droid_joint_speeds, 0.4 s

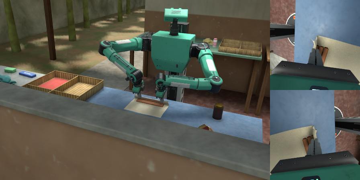R joints 94 30 -111 101 110 -79 -25, 491 -112 40, -36 0 -93, -93 0 36, 2. L joints 70 26 -79 99 92 -101 -17, 490 68 38, -35 1 -94, 94 1 -35, 2. Torso joints 557. Base. Camera 2157 549 903, -84 -35 -41, -40 92 2

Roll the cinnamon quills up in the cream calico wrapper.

[-0.03, -0.05, 0.03, -0.17, 0.10, -0.10, -0.11, 0.97, 0.05, -0.04, -0.03, -0.18, 0.14, -0.02, -0.12, 0.97, -0.009, 0.000, 0.000, 0.000]
